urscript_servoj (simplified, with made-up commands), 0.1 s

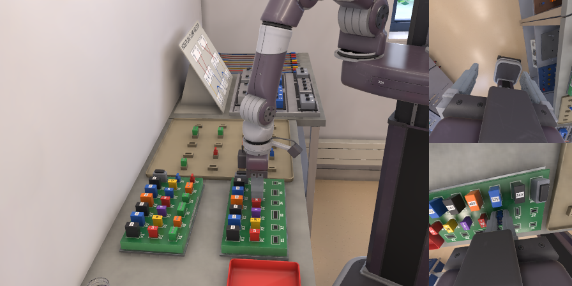R joints 12 51 26 85 0 18 50, 458 -271 47, 0 0 -100, -87 -49 0, 13. L joints 1 37 23 77 0 43 -1, 523 195 193, 0 0 -100, 0 -100 0, 94. Torso joints 831. Base. Camera 1205 176 644, -70 -54 -46, -59 81 -4
right: servoj([0.2017, 0.8869, 0.4493, 1.4855, -0.0071, 0.3176, 0.8655])
right: rq_move(218)
left: servoj([0.0145, 0.6438, 0.4010, 1.3401, -0.0012, 0.7563, -0.0137])
left: rq_move(0)
set_torso([0.831])
set_base([0.000, 0.000, 0.0000])

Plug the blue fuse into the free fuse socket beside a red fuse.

right: servoj([0.2013, 0.8876, 0.4487, 1.4846, -0.0060, 0.3192, 0.8647])
right: rq_move(182)
set_base([0.000, 0.000, -0.0003])
